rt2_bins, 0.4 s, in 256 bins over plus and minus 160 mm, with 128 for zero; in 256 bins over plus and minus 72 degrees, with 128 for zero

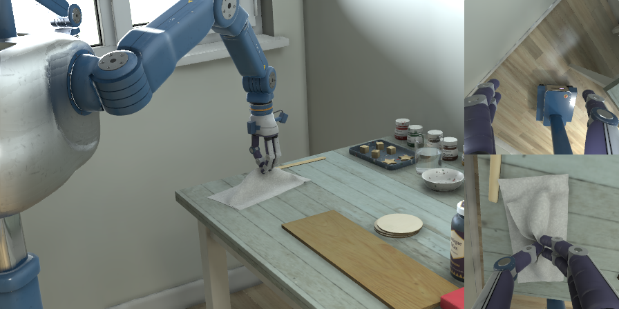R 610 -336 65, 0 0 -100, -52 -85 0, 0, tips 0 -7 147, 12 6 147, -12 6 148. L 659 225 228, 0 0 -100, 0 -100 0, 126, tips 0 75 145, 12 -74 147, -12 -74 147. Camera -1117 -874 759, 88 32 -34, 31 -95 -8

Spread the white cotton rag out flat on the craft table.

0 127 126 131 128 128 128 255 128 128 128 128 128 128 128 128 128 128 128 128 128 128 128 0 128 128 128 128 128 128 128 128 128
